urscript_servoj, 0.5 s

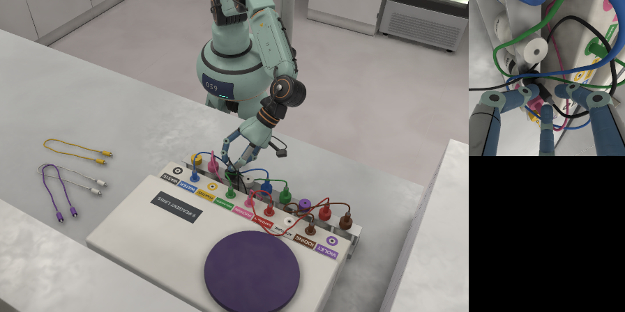R joints -45 47 65 -50 64 101, 579 361 133, 54 -35 -77, 65 -41 64, 25, tips 0 -20 146, 18 10 146, -18 10 146. Torso joints 298. Base. Camera 1342 798 1027, -62 -35 -70, -50 87 1
servoj([-0.7838, 0.8272, 1.1323, -0.8705, 1.1102, 1.7552])
rq_move(211)
set_thumb([0.000, -0.020, 0.146])
set_index([0.018, 0.010, 0.146])
set_middle([-0.018, 0.010, 0.146])
set_torso([0.298])
set_base([0.000, 0.000, 0.0000])

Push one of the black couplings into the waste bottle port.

servoj([-0.7863, 0.8249, 1.1327, -0.8713, 1.1144, 1.7565])
set_index([0.018, 0.011, 0.146])
